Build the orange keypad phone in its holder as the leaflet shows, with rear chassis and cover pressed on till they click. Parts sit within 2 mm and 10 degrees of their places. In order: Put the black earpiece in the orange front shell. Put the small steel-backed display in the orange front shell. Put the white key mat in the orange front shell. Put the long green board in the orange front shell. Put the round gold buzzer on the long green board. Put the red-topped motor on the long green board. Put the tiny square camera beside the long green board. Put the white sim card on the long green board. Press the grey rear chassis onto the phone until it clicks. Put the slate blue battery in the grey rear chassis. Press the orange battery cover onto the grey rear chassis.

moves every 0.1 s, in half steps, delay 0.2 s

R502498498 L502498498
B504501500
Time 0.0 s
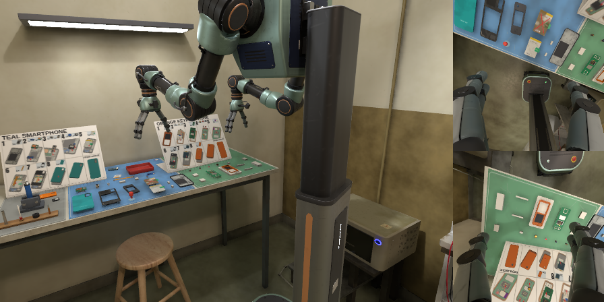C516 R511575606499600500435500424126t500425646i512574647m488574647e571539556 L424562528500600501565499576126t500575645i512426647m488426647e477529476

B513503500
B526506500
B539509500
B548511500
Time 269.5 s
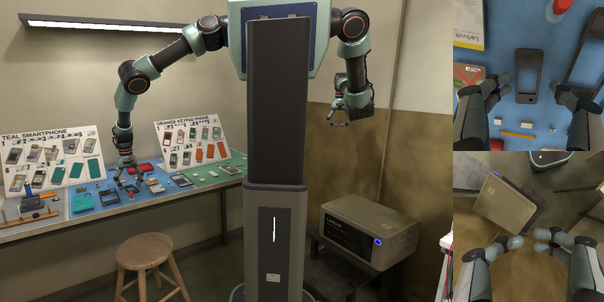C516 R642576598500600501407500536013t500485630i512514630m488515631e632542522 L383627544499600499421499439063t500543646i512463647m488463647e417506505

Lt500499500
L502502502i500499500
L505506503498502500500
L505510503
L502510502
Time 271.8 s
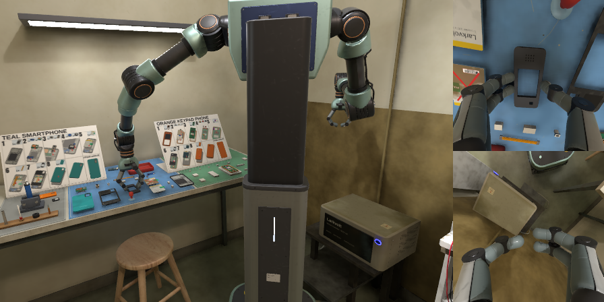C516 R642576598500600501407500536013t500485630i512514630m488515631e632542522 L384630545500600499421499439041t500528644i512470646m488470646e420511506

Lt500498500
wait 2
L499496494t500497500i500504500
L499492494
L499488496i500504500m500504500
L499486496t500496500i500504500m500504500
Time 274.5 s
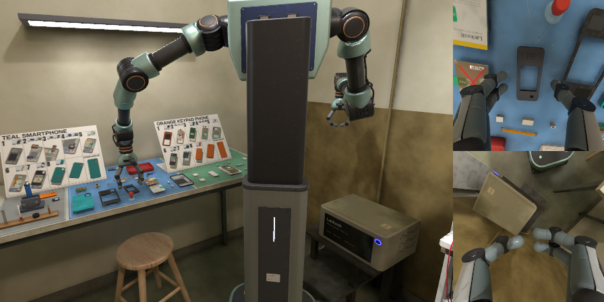C516 R642576598500600501407500536013t500485630i512514630m488515631e632542522 L383625545499600498421499439087t500554650i512450651m488450651e416504505

Lt500505499
hold
Lt500491499i500508500m500508500
Li500512499m500512499
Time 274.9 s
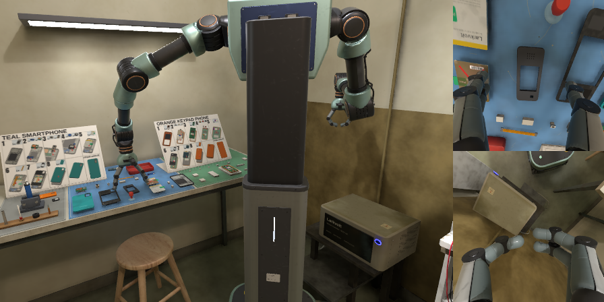C516 R642576598500600501407500536013t500485630i512514630m488515631e632542522 L383625545499600498421499439126t500572647i512426647m488427647e416504505

Li500510499m500511499
Lt500493499i500510499m500510499
Lt500493500i500511500m500512500
Lt500493500i500512500m500512500
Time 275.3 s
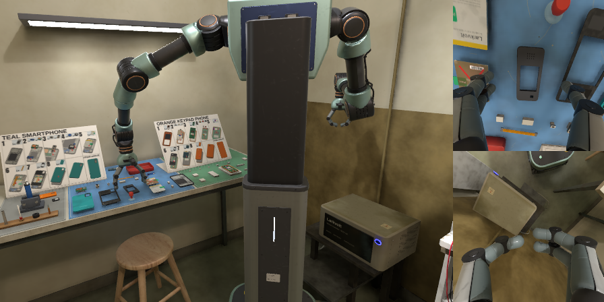C516 R642576598500600501407500536013t500485630i512514630m488515631e632542522 L383625545499600498421499439109t500564646i512437647m488438647e416504505

Lt500494499i500512500m500512500
Lt500494500i500512497m500512495
Lt500493500i500512492m500512491
Lt500492500i500513486m500514485
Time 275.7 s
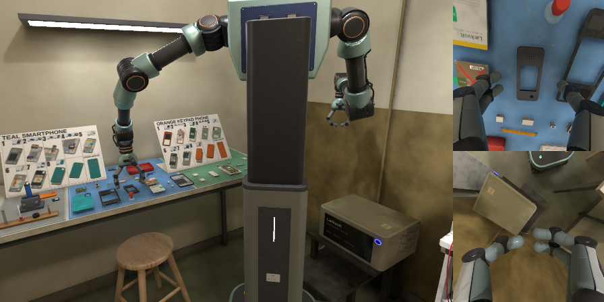C516 R642576598500600501407500536013t500485630i512514630m488515631e632542522 L383625545499600498421499439090t500556646i512449647m488449646e416504505

Lt500491497i500510487m500507491
Lt500491493i500503493m500503493
Lt500491490i500502497m500502497
Lt500489487
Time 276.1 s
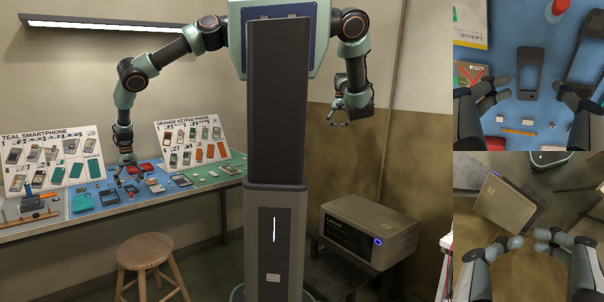C516 R642576598500600501407500536013t500485630i512514630m488515631e632542522 L383625545499600498421499439062t500546645i512467634m488468633e416504505

Lt500492496i500502499
Lt500501500
Lt500500498
Lt500498496
